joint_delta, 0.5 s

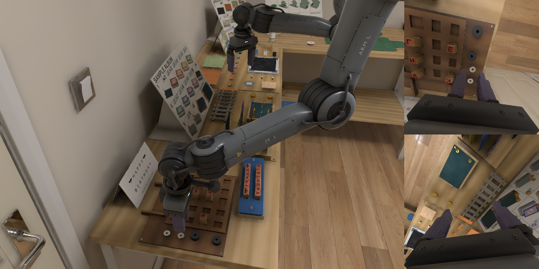R joints -15 4 -1 117 15 -102 32, 341 -272 210, 0 0 -100, 71 71 0, 94. L joints 5 8 26 70 -23 -78 -6, 414 442 70, 0 0 -100, 2 100 0, 28. Torso joints 771. Base. Camera 238 953 735, 18 -79 -58, -98 -20 -2

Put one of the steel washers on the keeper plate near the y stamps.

L530530459379537588496500 B500500500
